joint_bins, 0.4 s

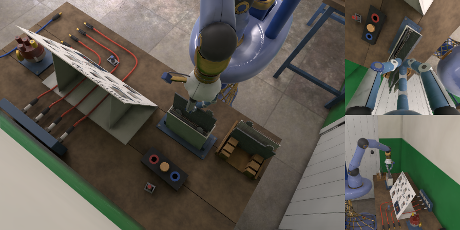R joints 45 24 72 112 -26 61 -141, 444 102 1024, 3 1 -100, -100 0 -3, 0, tips 0 -10 146, 5 4 145, -5 4 145. Torso joints 530. Base. Camera 758 193 1629, -37 -19 -91, -58 81 7

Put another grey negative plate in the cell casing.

125 131 124 132 124 123 131 32 128 128 128 128 128 128 128 128 128 128 128 128 128
